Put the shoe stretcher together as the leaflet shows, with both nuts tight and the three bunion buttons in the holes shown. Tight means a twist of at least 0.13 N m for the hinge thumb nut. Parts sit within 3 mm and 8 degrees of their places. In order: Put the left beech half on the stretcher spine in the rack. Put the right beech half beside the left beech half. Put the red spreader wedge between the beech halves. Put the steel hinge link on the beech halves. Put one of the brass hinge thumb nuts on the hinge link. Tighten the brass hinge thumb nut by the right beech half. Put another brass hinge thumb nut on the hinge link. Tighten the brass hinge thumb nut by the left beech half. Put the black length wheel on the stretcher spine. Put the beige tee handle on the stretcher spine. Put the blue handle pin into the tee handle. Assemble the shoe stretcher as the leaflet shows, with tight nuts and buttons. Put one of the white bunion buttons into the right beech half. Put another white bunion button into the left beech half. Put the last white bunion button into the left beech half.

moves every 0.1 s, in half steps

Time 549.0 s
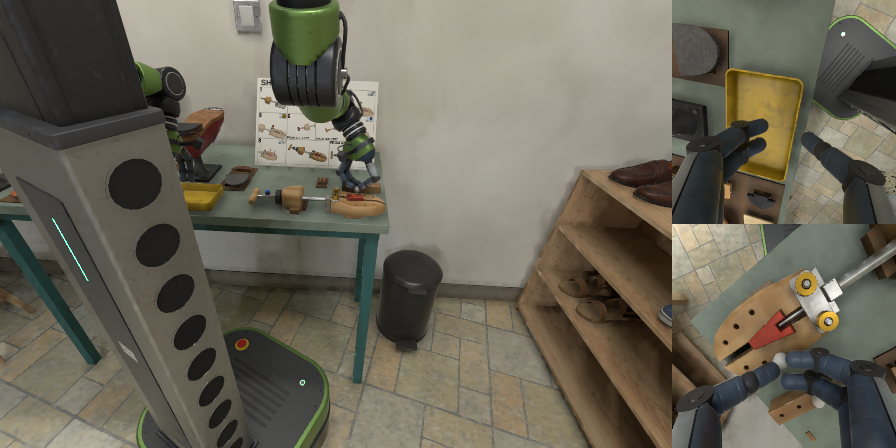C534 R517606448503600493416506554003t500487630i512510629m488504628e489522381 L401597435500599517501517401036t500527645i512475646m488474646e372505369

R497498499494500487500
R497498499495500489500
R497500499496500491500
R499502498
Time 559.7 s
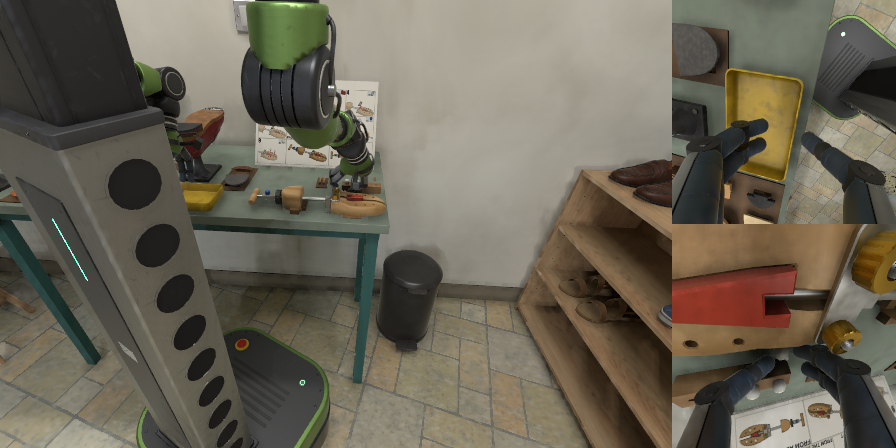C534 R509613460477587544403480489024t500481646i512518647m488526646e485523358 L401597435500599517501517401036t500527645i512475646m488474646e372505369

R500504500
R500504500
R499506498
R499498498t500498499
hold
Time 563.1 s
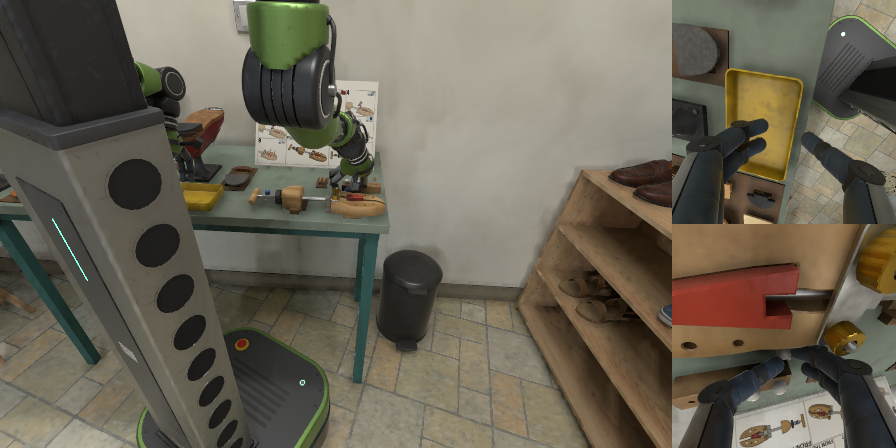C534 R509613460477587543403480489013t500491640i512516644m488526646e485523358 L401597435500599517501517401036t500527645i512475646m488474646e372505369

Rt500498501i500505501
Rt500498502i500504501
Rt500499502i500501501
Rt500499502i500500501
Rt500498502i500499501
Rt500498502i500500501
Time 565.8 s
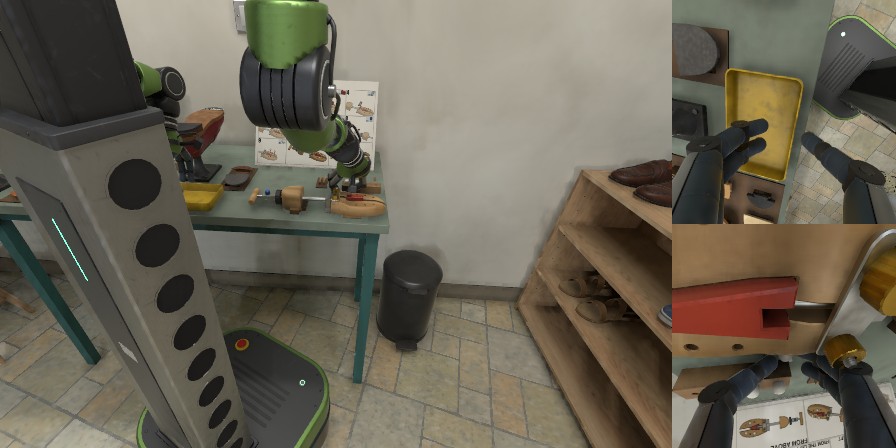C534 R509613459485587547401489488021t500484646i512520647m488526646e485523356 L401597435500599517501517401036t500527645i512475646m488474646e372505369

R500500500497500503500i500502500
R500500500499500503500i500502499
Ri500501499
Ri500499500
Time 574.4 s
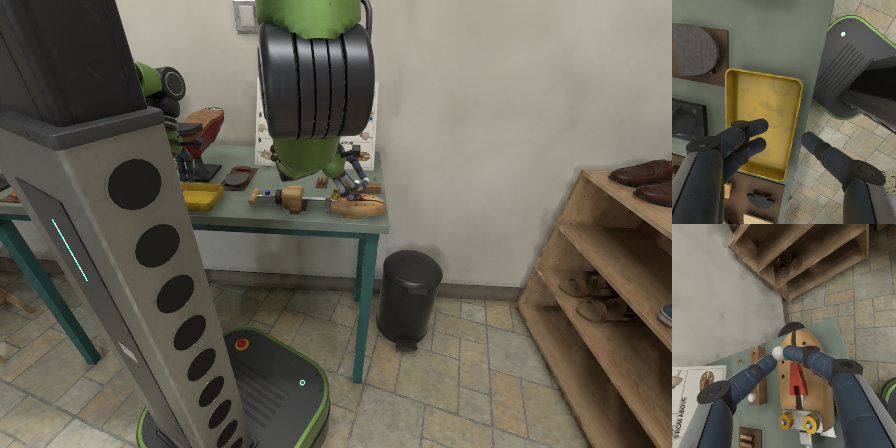C534 R517593434567565537495553415022t500484646i512508643m488537646e494517330 L401597435500599517501517401036t500527645i512475646m488474646e372505369

R506514484495476476500
R505514487494476477500
R503516492494476477500t500498500m500501500
R500500500500500500500t500498501
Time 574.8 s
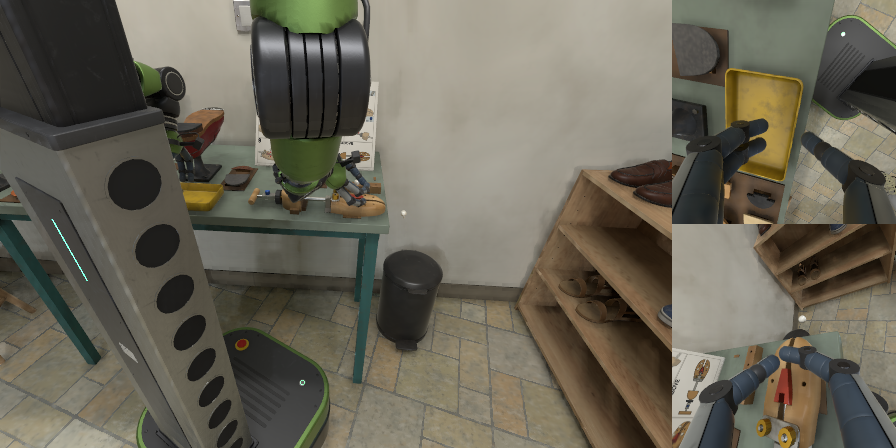C534 R518595432570556545516549414017t500487645i512504641m488537646e493516328 L401597435500599517501517401036t500527645i512475646m488474646e372505369

hold
hold
hold
hold
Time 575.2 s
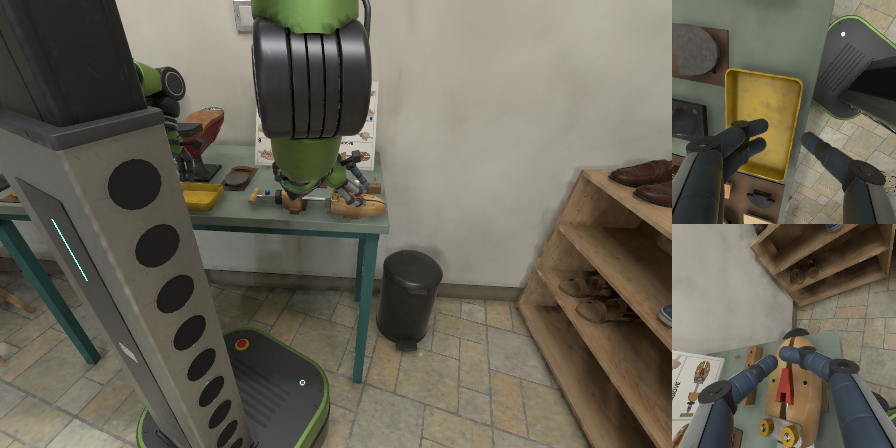C534 R518595432570558543511551415019t500485646i512503641m488538646e493516328 L401597435500599517501517401036t500527645i512475646m488474646e372505369

hold
hold
hold
hold
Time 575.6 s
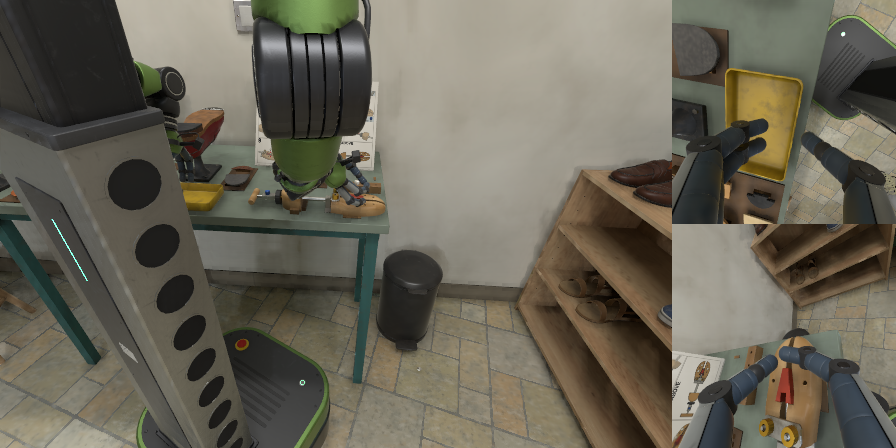C534 R518595432570558543511551415019t500485646i512503641m488538646e493516328 L401597435500599517501517401036t500527645i512475646m488474646e372505369

hold
hold
hold
hold
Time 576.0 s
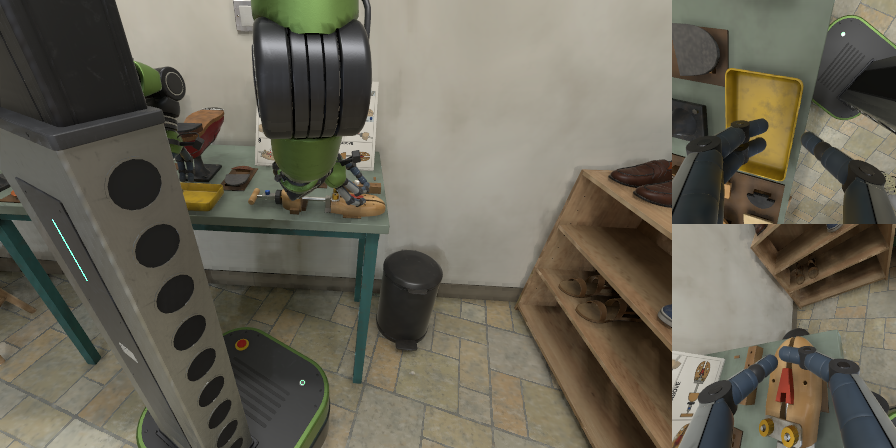C534 R518595432570558543511551415019t500485646i512503641m488538646e493516328 L401597435500599517501517401036t500527645i512475646m488474646e372505369

hold
hold
hold
hold
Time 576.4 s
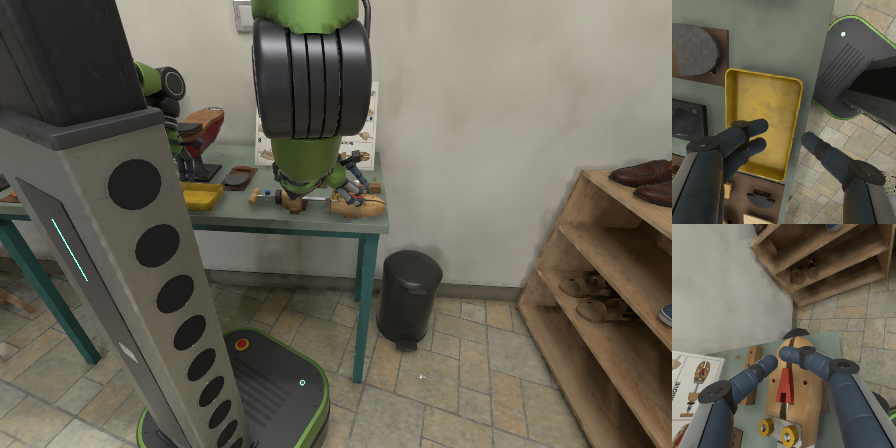C534 R518595432570558543511551415019t500485646i512503641m488538646e493516328 L401597435500599517501517401036t500527645i512475646m488474646e372505369

hold
hold
hold
Rt500487496i500520500m500504495
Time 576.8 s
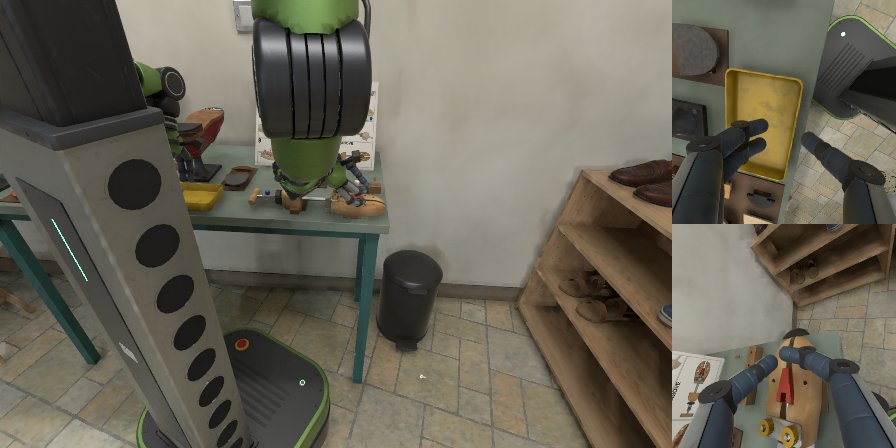C534 R518595432570558543511551415019t500485646i512503641m488538646e493516328 L401597435500599517501517401036t500527645i512475646m488474646e372505369

Rt500471500i500536506m500510500
Rt500461500i500546506m500516501
Rt500466502i500539506m500519503
Rt500466500i500539500m500522502
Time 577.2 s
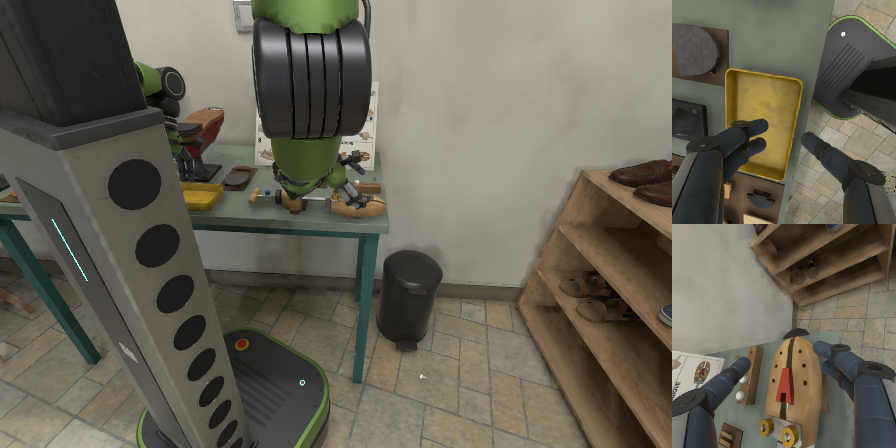C534 R518595432570558543511551415082t500449646i512545648m488552647e493516328 L401597435500599517501517401036t500527645i512475646m488474646e372505369

Rt500475499i500529498m500521500
Rt500484499m500514500
Rm500508499
hold
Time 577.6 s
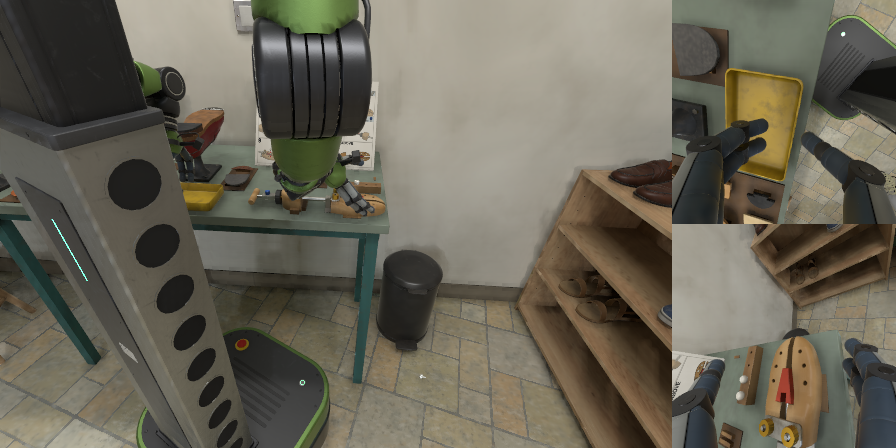C534 R518595432570558543511551415126t500425645i512573646m488573647e493516328 L401597435500599517501517401036t500527645i512475646m488474646e372505369

R499498503501502502500t500507500i500494500m500494500
R499494507500506504500t500512500i500487500m500488500
R498490514498512510500t500512500m500488500
R497486521496518515500t500511500i500489500m500489500
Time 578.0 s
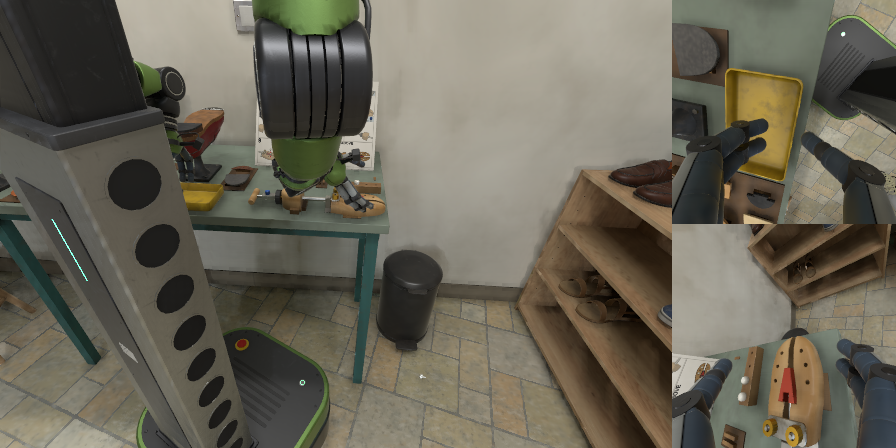C534 R518594433569560540506551414111t500435646i512563647m488563647e493516329 L401597435500599517501517401036t500527645i512475646m488474646e372505369

R496482529495524518500t500511500i500488500m500489500
R492482535494528520500t500511500i500488500m500489500
R491484537493530523500t500511500i500488500m500489500
R491490542493528528500t500511499i500488496m500489498
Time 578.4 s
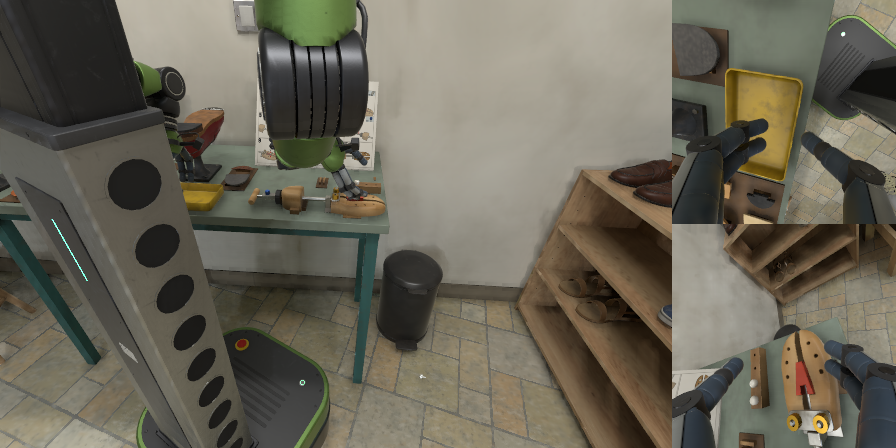C534 R517591438567569527486548413086t500448646i512550647m488551647e493518335 L401597435500599517501517401036t500527645i512475646m488474646e372505369

R492492544494526529500t500511495i500488492m500489494
R492496544495524531500t500511490i500487487m500488489
R490496544493524532500t500513485i500488487m500488486
R488498545493524532500t500511488i500489491m500489489
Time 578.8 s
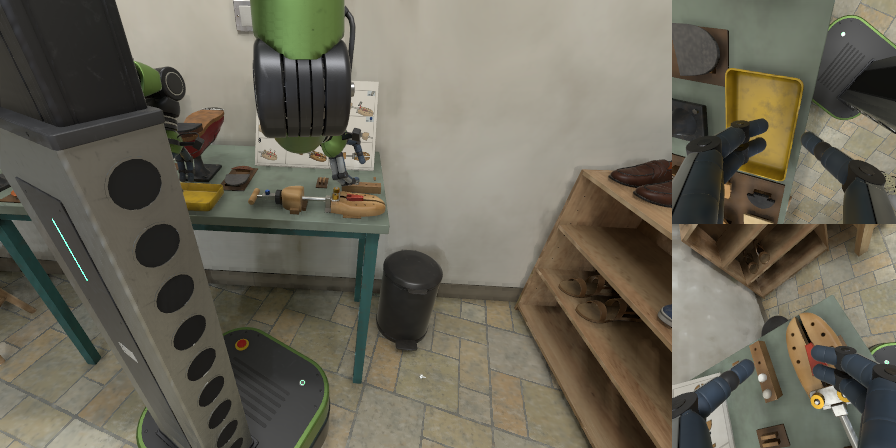C534 R515591446556582515464540415055t500462637i512533635m488535637e490521343 L401597435500599517501517401036t500527645i512475646m488474646e372505369

R487498548493524532500t500511493i500490496m500490494
R488498550495520533500t500510497i500491499m500490498
R489502552496518535500t500511499i500489500m500488499
R490508551497516537500t500506500i500495500m500494500
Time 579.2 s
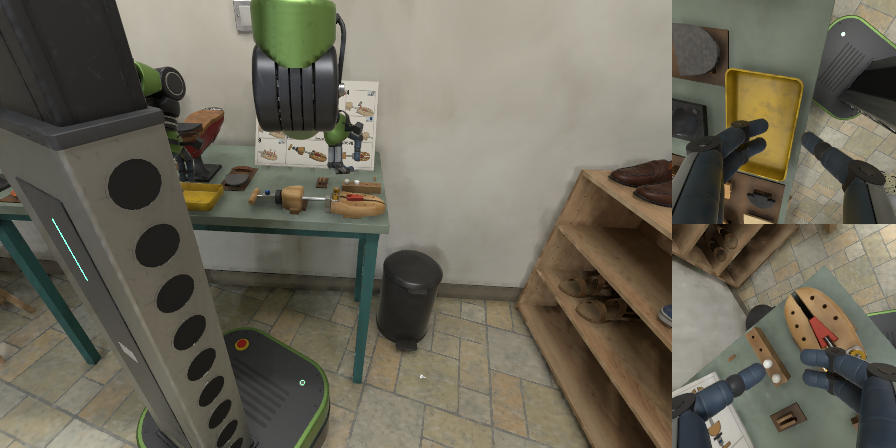C534 R513591455539592505446527420031t500475630i512522631m488523631e487523354 L401597435500599517501517401036t500527645i512475646m488474646e372505369

R491514553498514538500t500505500i500495500m500495500
R491522553500512538500t500502499i500499499m500499499
R493528552501512535500t500506497i500495498m500496498
R495536546501508530500t500501499i500499499m500499499
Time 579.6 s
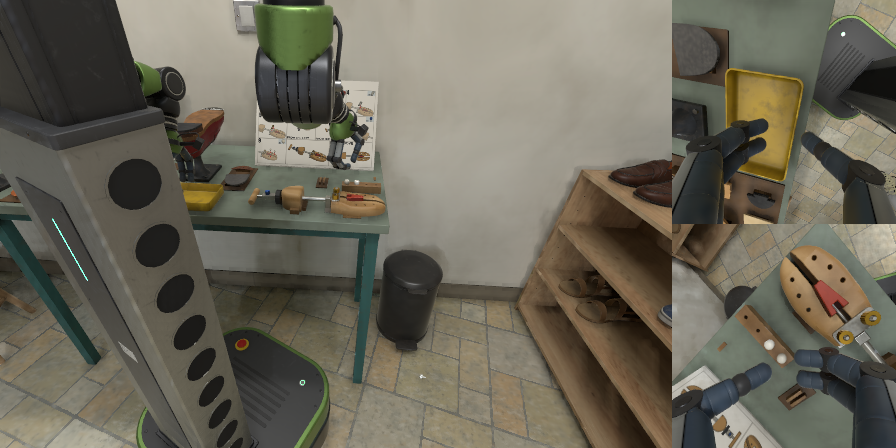C534 R511595464517598502435513425021t500480629i512518630m488519630e487523365 L401597435500599517501517401036t500527645i512475646m488474646e372505369

R496540539503506525500t500505498i500497499m500497499
R498544525502504519500t500499502i500501501m500500501
R500544513501502513500t500501500i500499500m500499500
R500538504t500499502i500501501m500500501
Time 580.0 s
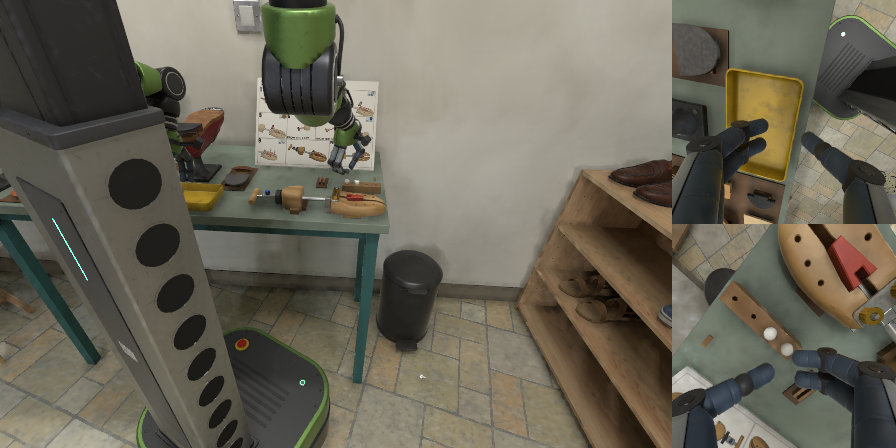C534 R510603470504600502432505427017t500482629i512516630m488517630e487523373 L401597435500599517501517401036t500527645i512475646m488474646e372505369

R499528498502500504500
R499516498
hold
hold
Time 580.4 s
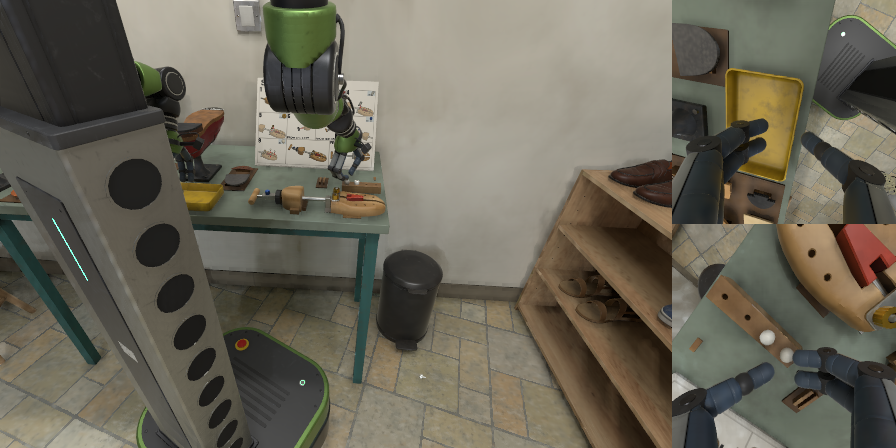C534 R510607470503600503432504427018t500482630i512517630m488517630e488523374 L401597435500599517501517401036t500527645i512475646m488474646e372505369

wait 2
R501500497
R503502497
R503506497
R503510497
R501512497
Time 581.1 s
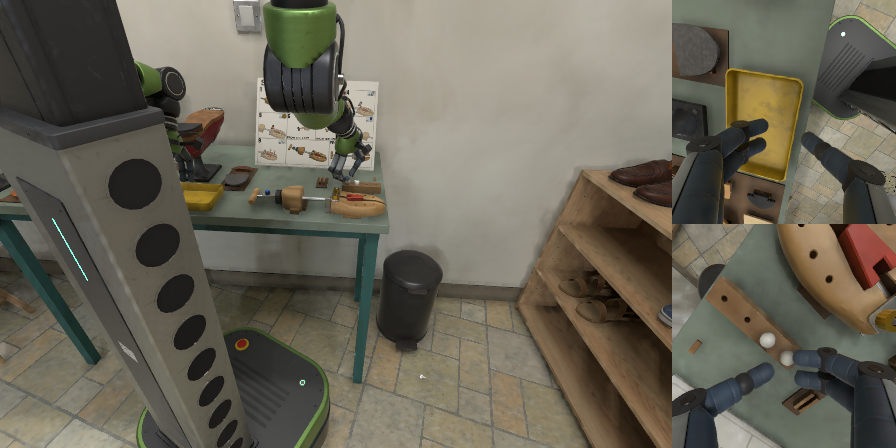C534 R511608469503600503432504427018t500482630i512517630m488517630e488523375 L401597435500599517501517401036t500527645i512475646m488474646e372505369

R499514498
R499512498
R499512498
R499510498
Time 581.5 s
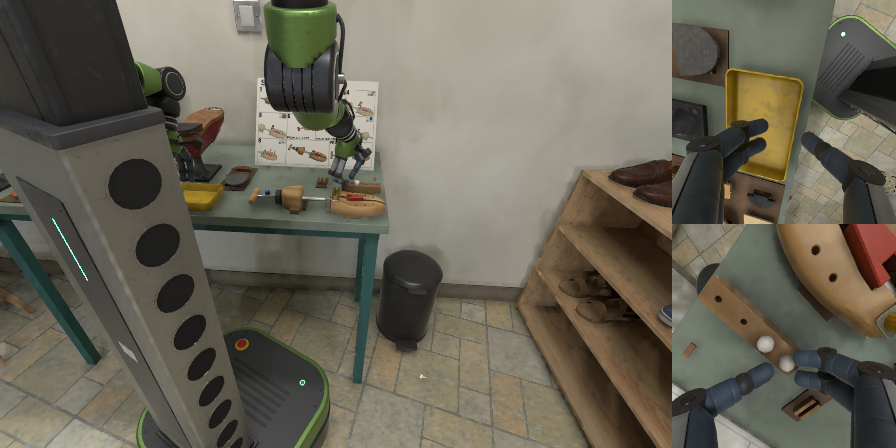C534 R511611469503600503432504427018t500482630i512517630m488517630e488522375 L401597435500599517501517401036t500527645i512475646m488474646e372505369

R500506500
R500504500
hold
R499504498
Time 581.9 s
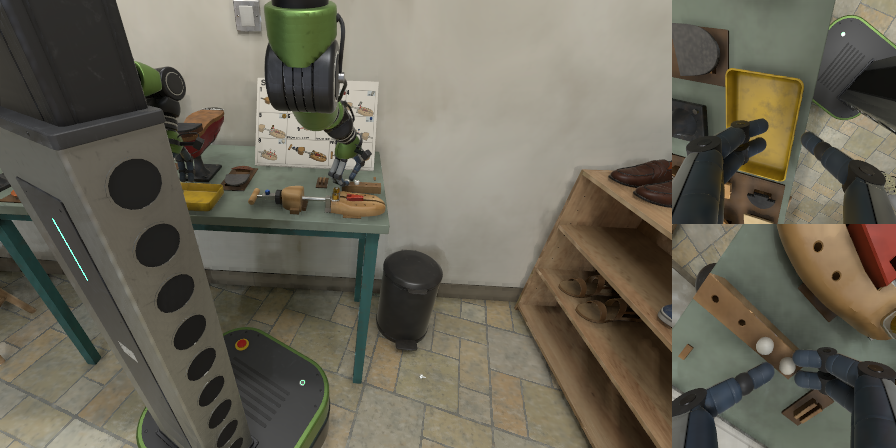C534 R511612469503600503432504427018t500482630i512517630m488517630e488522376 L401597435500599517501517401036t500527645i512475646m488474646e372505369

hold
R500502500
R499498498
hold
hold
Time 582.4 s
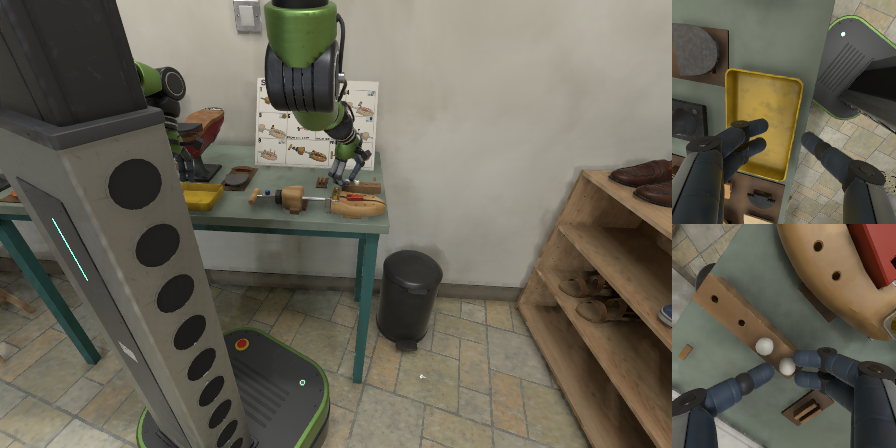C534 R511612469503600503432504427018t500482630i512517630m488517630e488522376 L401597435500599517501517401036t500527645i512475646m488474646e372505369

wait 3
Rt500505500i500495500m500495500
R502500499
Rt500505500i500495500m500495500
Rt500505500i500495500m500495500
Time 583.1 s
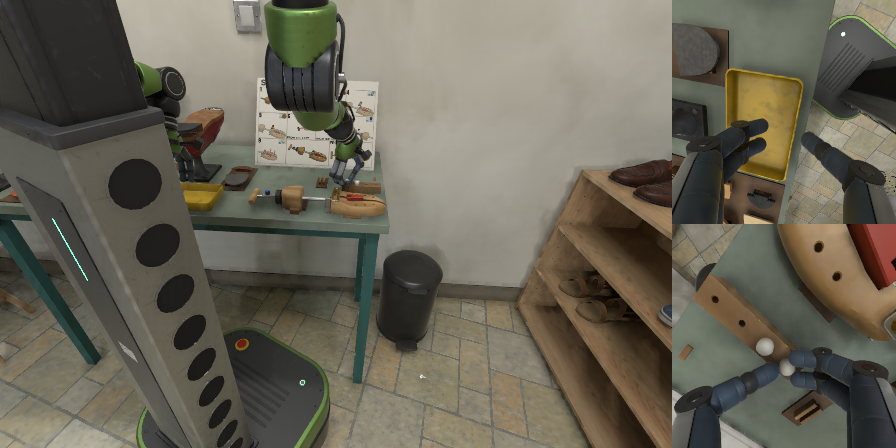C534 R511612469503600503432504427009t500487630i512513631m488513631e488522376 L401597435500599517501517401036t500527645i512475646m488474646e372505369

Rt500505500i500499500m500495500
Rt500501499m500499499
Rt500502498i500498498m500498498
Rt500504496i500496497m500496497
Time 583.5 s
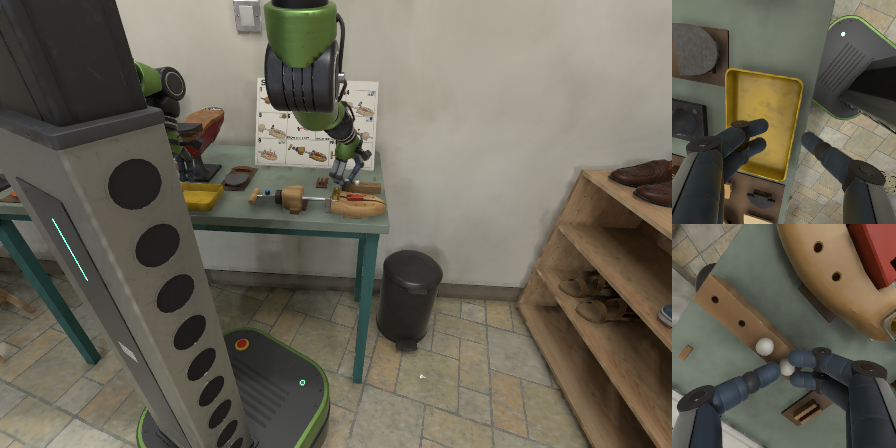C534 R511612469503600503432504427007t500488630i512512631m488512631e488522376 L401597435500599517501517401036t500527645i512475646m488474646e372505369

Rt500505496i500495497
Rt500505497
Rm500495498
hold
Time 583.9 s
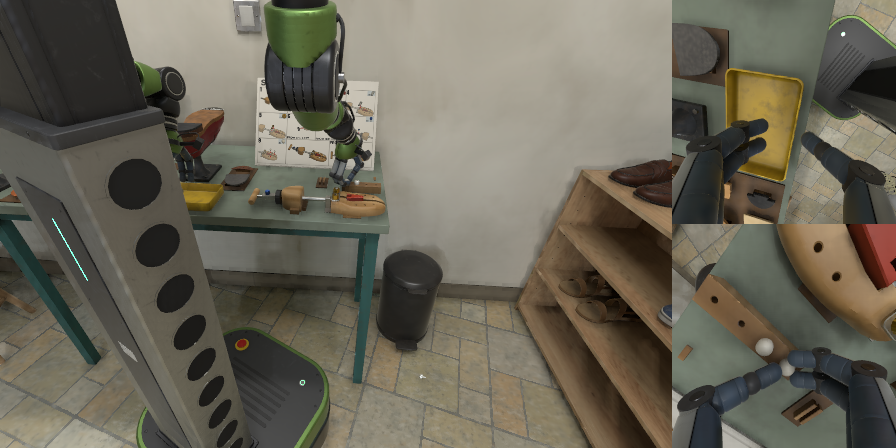C534 R511612469503600503432504427006t500489628i512512630m488512631e488522376 L401597435500599517501517401036t500527645i512475646m488474646e372505369

hold
Rt500503499m500495497
hold
hold
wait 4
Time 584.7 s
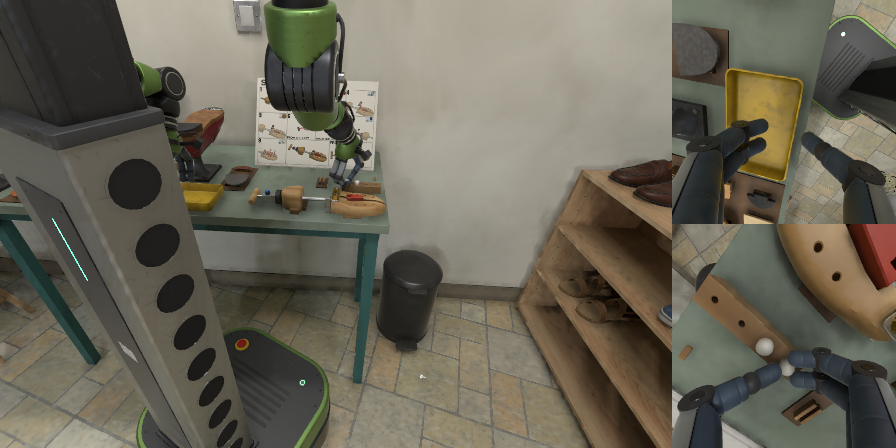C534 R511612469503600503432504427006t500489629i512512630m488512631e488522376 L401597435500599517501517401036t500527645i512475646m488474646e372505369

R501498497
R499496498
R499494498
R500494500
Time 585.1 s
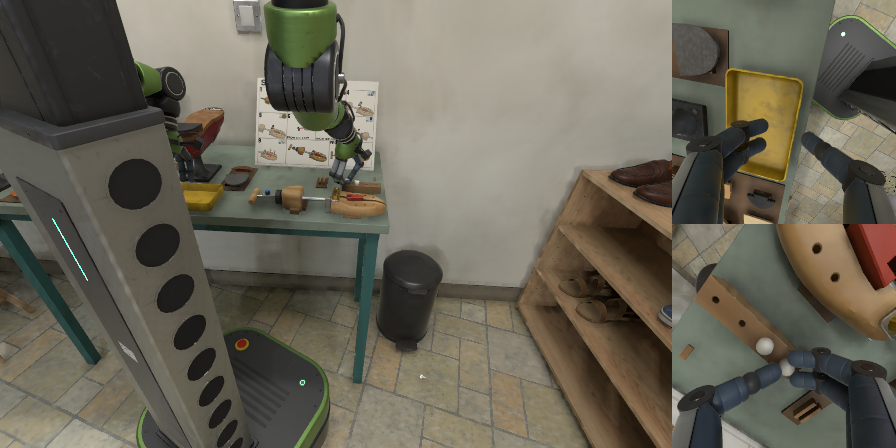C534 R511611469503600503432504427006t500489629i512512630m488512631e488522376 L401597435500599517501517401036t500527645i512475646m488474646e372505369

R500492500
R500492500
hold
hold
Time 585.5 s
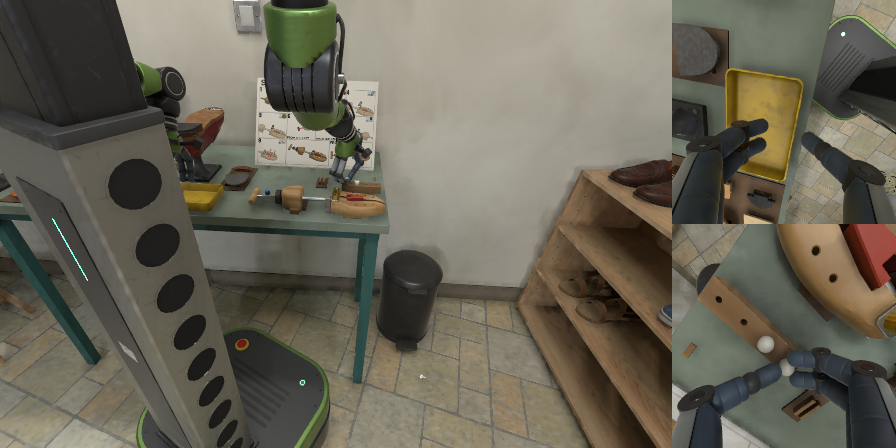C534 R511610469503600503432504427006t500489629i512512630m488512631e488522375 L401597435500599517501517401036t500527645i512475646m488474646e372505369

hold
R501496497
R501492497
R502490499
R500490500
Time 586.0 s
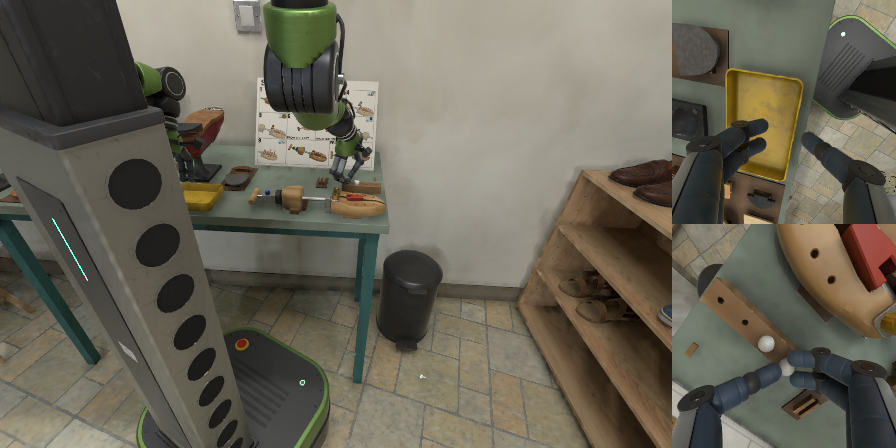C534 R511609469503600503432504427006t500489629i512512630m488512631e488523375 L401597435500599517501517401036t500527645i512475646m488474646e372505369

R500488500
R500488500
hold
Rt500503499m500494496
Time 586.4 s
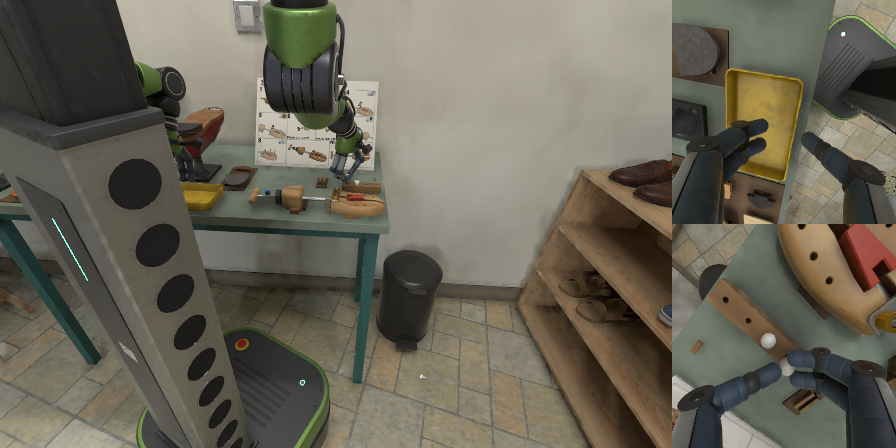C534 R511608469503600503432504427006t500489629i512512630m488512631e488523374 L401597435500599517501517401036t500527645i512475646m488474646e372505369

hold
hold
R499492494
R501484488
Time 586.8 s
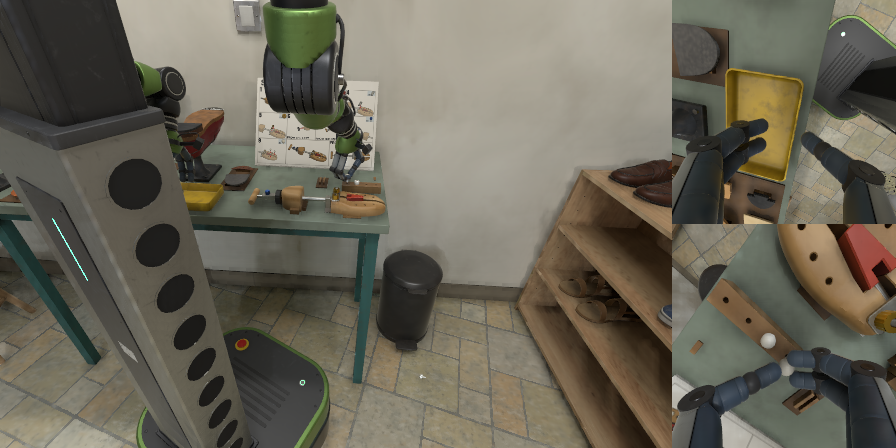C534 R511607469503600503432504427006t500489629i512512630m488512630e488523374 L401597435500599517501517401036t500527645i512475646m488474646e372505369

R504478480
R509476472
R511480462
R514486454
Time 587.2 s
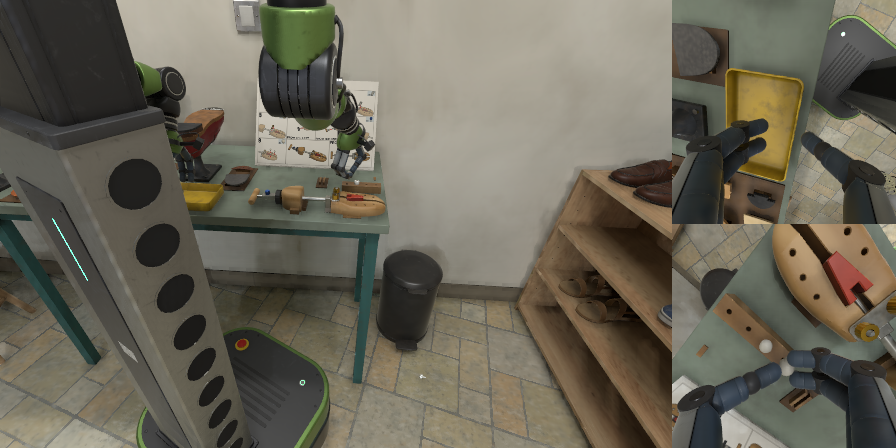C534 R512603465503600503432504427006t500489629i512512630m488512630e487523368 L401597435500599517501517401036t500527645i512475646m488474646e372505369

R516492449
R517494446
R515496447
R515498447
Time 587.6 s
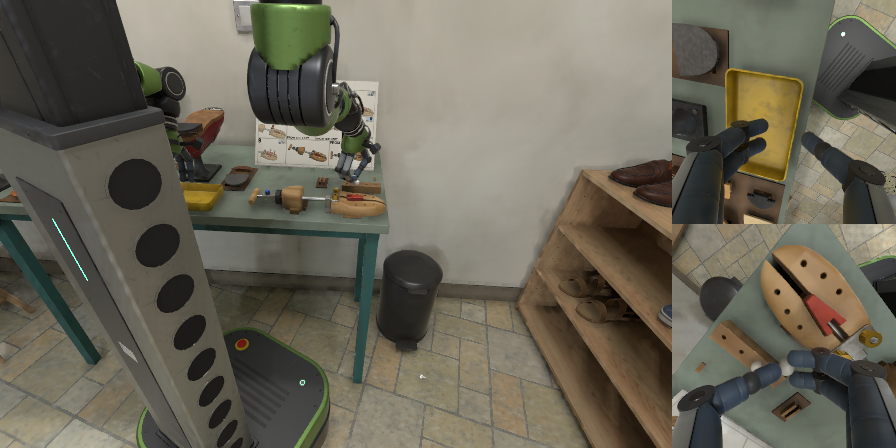C534 R515602455503600503432504427006t500489629i512512630m488512630e486523359 L401597435500599517501517401036t500527645i512475646m488474646e372505369

R516500449
R515500447
R517500446
R515498447499500498500
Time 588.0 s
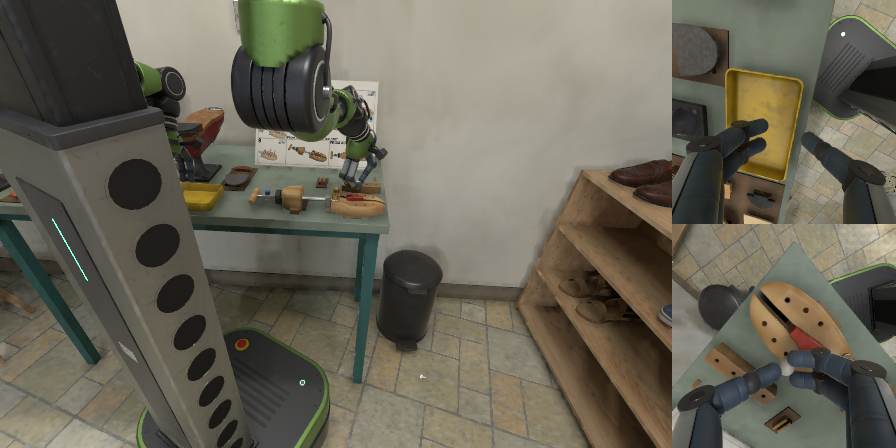C534 R518602446503600503432504427006t500489629i512511630m488512630e483522351 L401597435500599517501517401036t500527645i512475646m488474646e372505369

R515498447
R513500448
R513506452
R511514462
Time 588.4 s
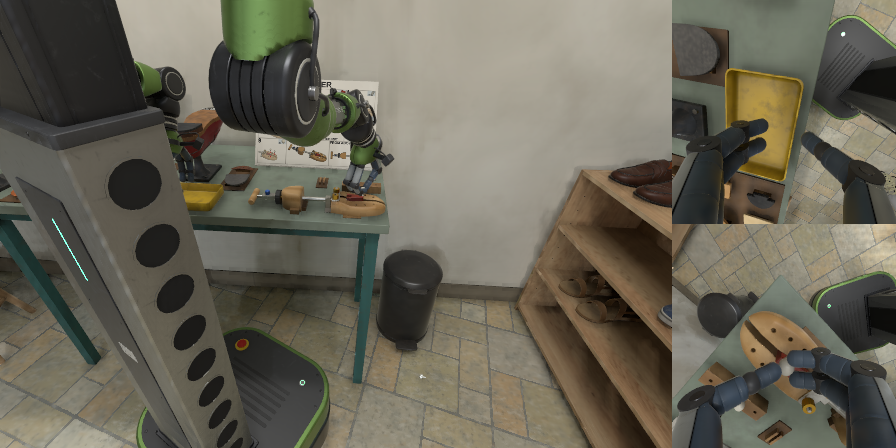C534 R520602437503600503432504427006t500489629i512511630m488512630e480521345 L401597435500599517501517401036t500527645i512475646m488474646e372505369

R508520474
R505522487
hold
R500506500
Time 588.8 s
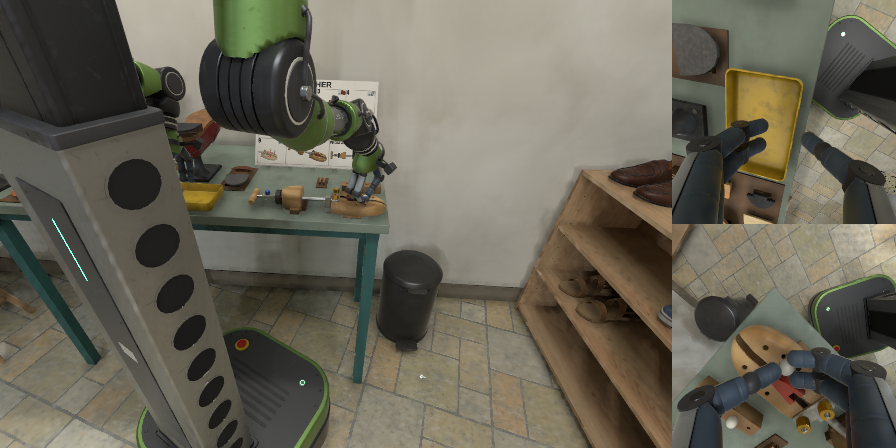C534 R521606433503600503432504427006t500489629i512511630m488512630e479521343 L401597435500599517501517401036t500527645i512475646m488474646e372505369

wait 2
R500500500
hold
R503500501
R503502503
R503502503
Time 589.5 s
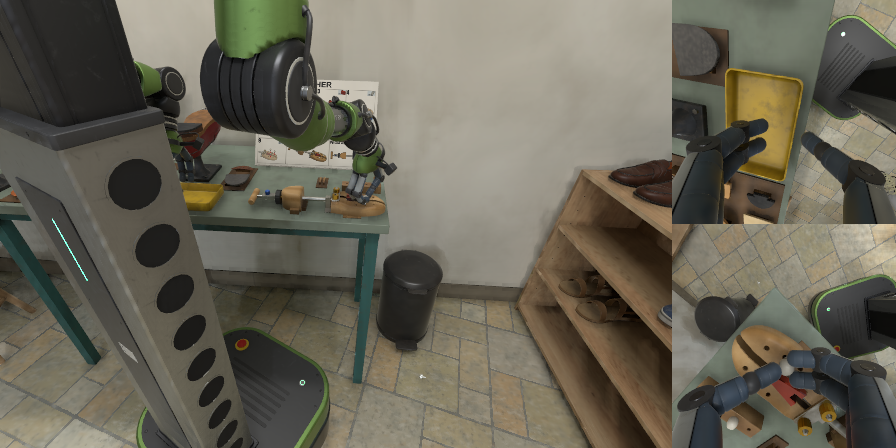C534 R522606434503600503432504427006t500489629i512511630m488512630e479521344 L401597435500599517501517401036t500527645i512475646m488474646e372505369

R503504503
hold
hold
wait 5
R500502500
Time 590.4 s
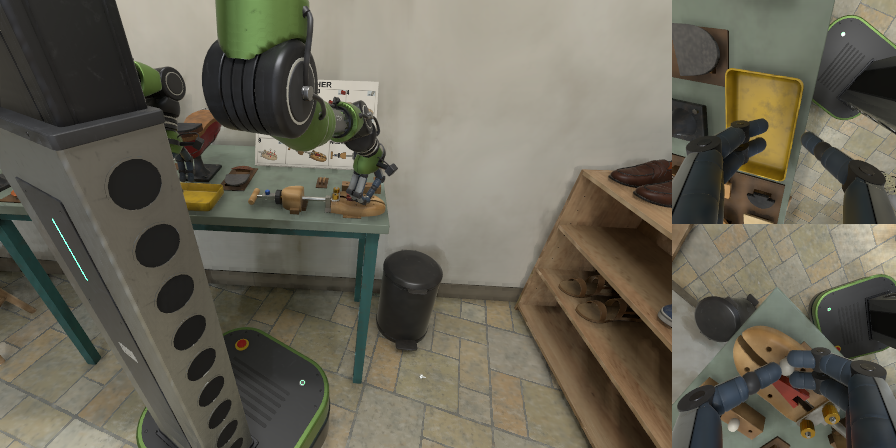C534 R522606434503600503432504427006t500489629i512511630m488512630e479521344 L401597435500599517501517401036t500527645i512475646m488474646e372505369

hold
R500504500
R497504499
R497506499t500505498m500496499
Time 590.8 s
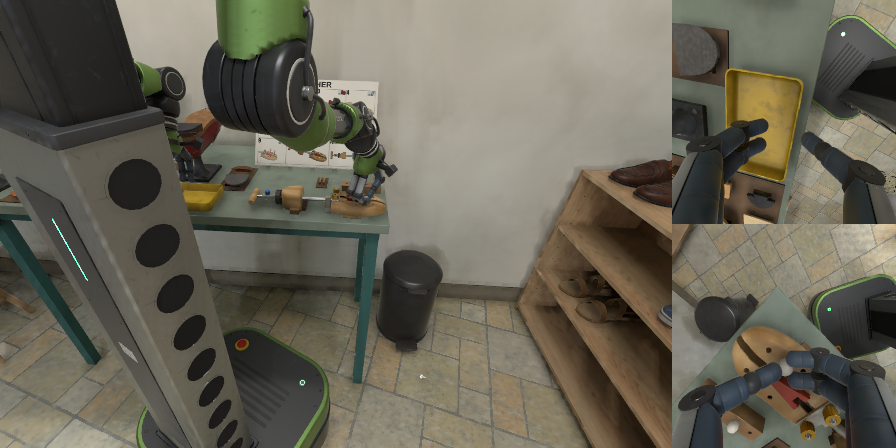C534 R522607434503600503432504427004t500490629i512510630m488510629e479521345 L401597435500599517501517401036t500527645i512475646m488474646e372505369

R500500500t500505497i500497499
hold
Rt500503498
Rt500503499i500496498m500495498
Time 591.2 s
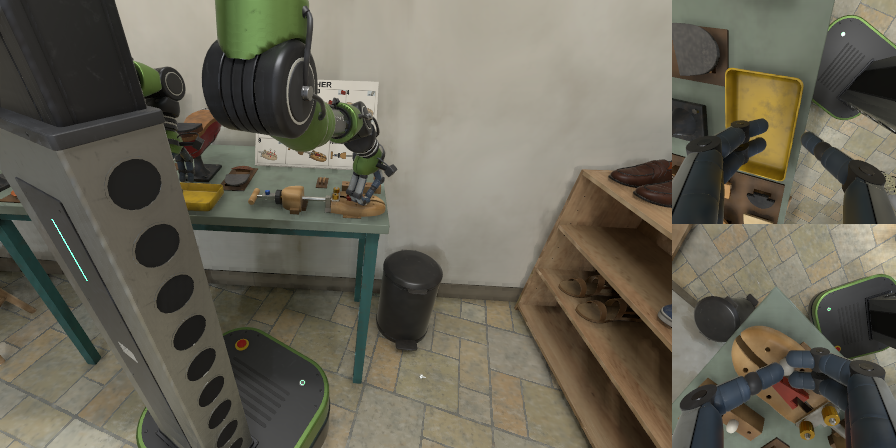C534 R522607434503600503432504427003t500491628i512511630m488511630e479521345 L401597435500599517501517401036t500527645i512475646m488474646e372505369

hold
hold
R499500498
hold
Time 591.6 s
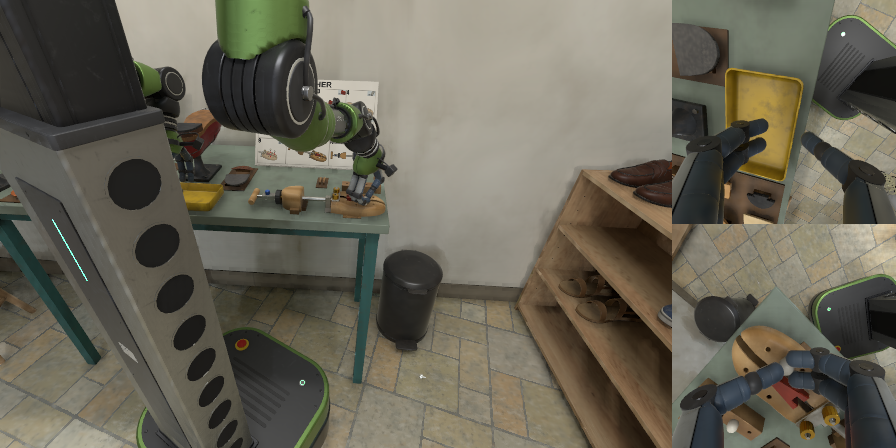C534 R522607434503600503432504427003t500491628i512511630m488511631e479521345 L401597435500599517501517401036t500527645i512475646m488474646e372505369

hold
hold
hold
hold
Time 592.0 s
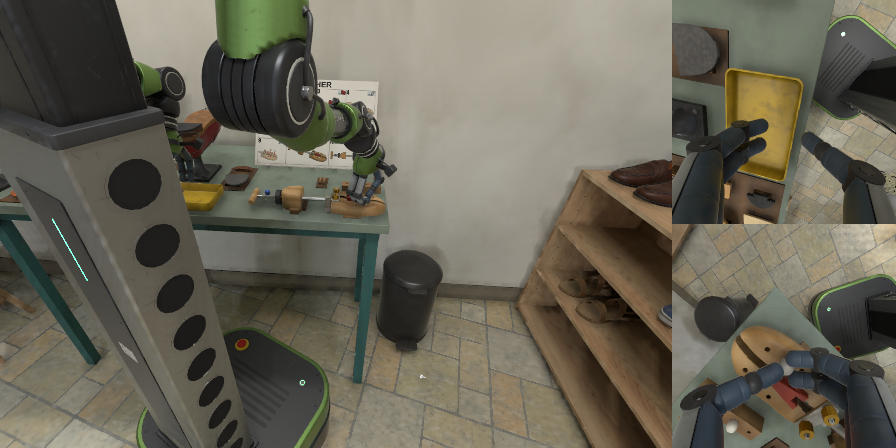C534 R522607434503600503432504427003t500491628i512510630m488511631e479521344 L401597435500599517501517401036t500527645i512475646m488474646e372505369

hold
R500498500
Rm500494497
R500498500
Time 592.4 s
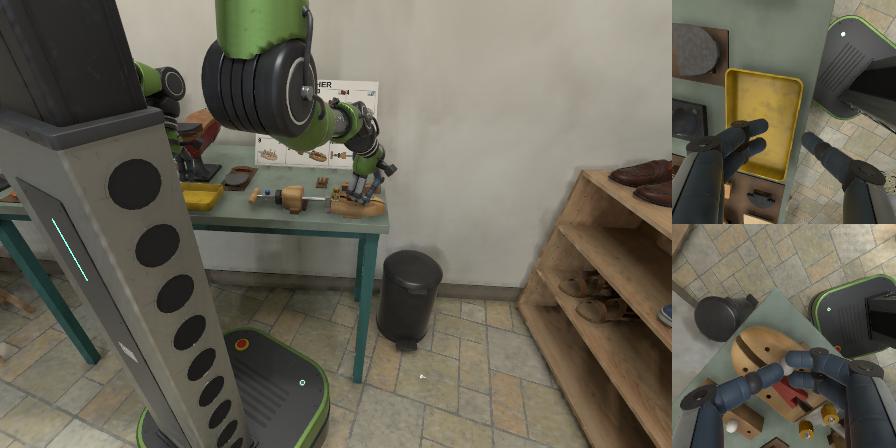C534 R522607434503600503432504427002t500491628i512510630m488511631e479521344 L401597435500599517501517401036t500527645i512475646m488474646e372505369

hold
hold
R500498500499500503500
R500496500497500503500
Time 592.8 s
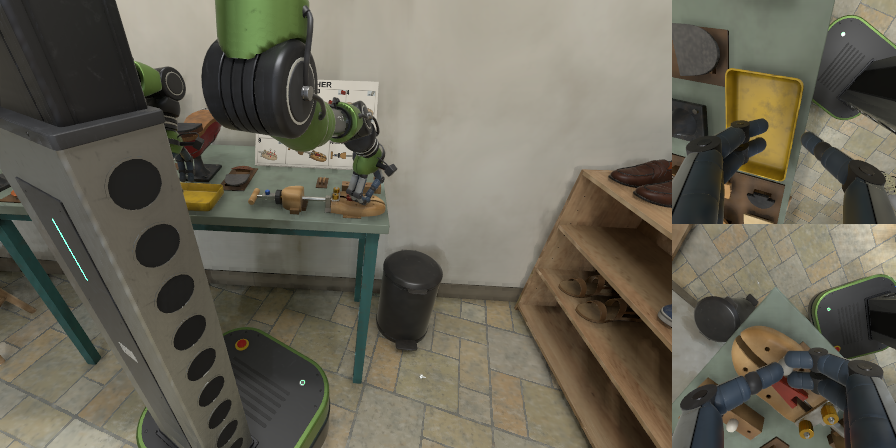C534 R522607434503600502432504427002t500491629i512509630m488510631e479521344 L401597435500599517501517401036t500527645i512475646m488474646e372505369

R499496503494500505500
R498498501492500506500
R498500501
hold
